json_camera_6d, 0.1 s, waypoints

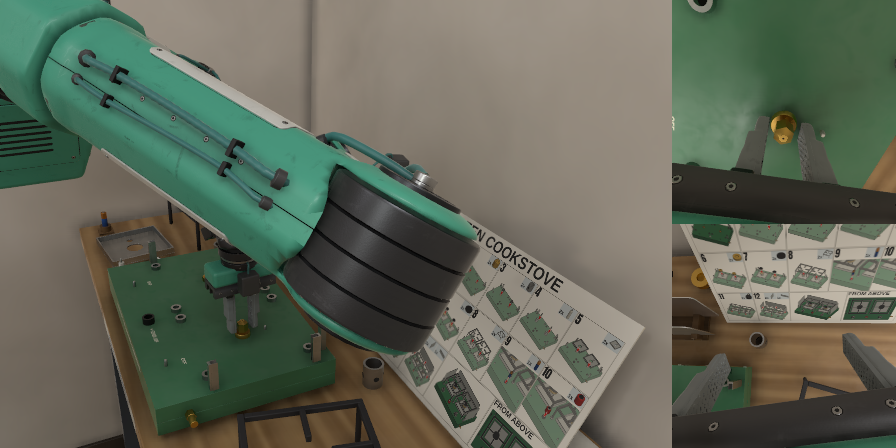R 67 70 897, 42 63 65, 59 36 -72, 110. L -164 172 1111, -3 91 41, 85 -19 48, 29. Base. Camera 717, 3 -91 -42
{"right": {"position": [0.067, 0.070, 0.897], "rotation": [0.688, -0.689, 0.228, 0.594, 0.356, -0.721], "gripper": 0.110}, "left": {"position": [-0.164, 0.172, 1.111], "rotation": [-0.518, -0.366, 0.773, 0.855, -0.193, 0.482], "gripper": 0.029}, "base": [0.000, 0.000, 0.000]}

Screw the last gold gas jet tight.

{"right": {"position": [0.067, 0.070, 0.897], "rotation": [0.688, -0.689, 0.228, 0.594, 0.355, -0.722], "gripper": 0.110}, "left": {"position": [-0.165, 0.172, 1.110], "rotation": [-0.784, -0.276, 0.556, 0.621, -0.310, 0.720], "gripper": 0.029}, "base": [0.001, 0.000, 0.000]}
